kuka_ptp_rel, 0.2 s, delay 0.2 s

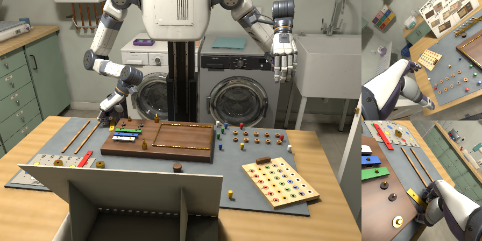R joints -6 32 -39 122 -16 -107 103, 336 -248 863, 0 0 -100, 46 -89 0, 14, tips 17 27 106, 17 67 108, 6 43 74, -10 40 66, -21 39 59. L joints -12 40 36 140 52 -99 12, 368 388 1112, 0 0 -100, -100 0 0, 96, tips 15 12 123, 21 -106 124, 4 -106 125, -13 -107 122, -28 -104 102. Torso joints 839. Base. Camera 1418 181 1490, -87 -11 -48, -12 99 -2

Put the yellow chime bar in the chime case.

R: PTP_REL {A1 -0.04, A2 -0.02, A3 -0.02, A4 -0.15, A5 -0.03, A6 0.15, A7 0.06}
R: GRIP(14.2)
